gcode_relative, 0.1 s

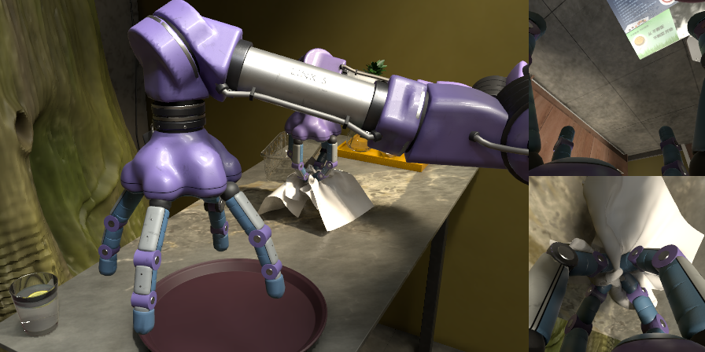R 657 -509 99, 0 0 -100, 56 83 0, 8, tips 0 -15 174, 13 -1 173, 0 13 173, -13 -1 173. L 787 245 280, -2 12 -99, -19 -98 -11, 195, tips 0 110 179, 110 0 179, 0 -110 179, -110 0 179. Camera 629 833 660, 10 -92 -39, -99 -11 -1

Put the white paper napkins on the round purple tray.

T1 G91 G1 X2.3 Y7.6 Z18.8 A0.0 B0.0 C0.0 S0.0
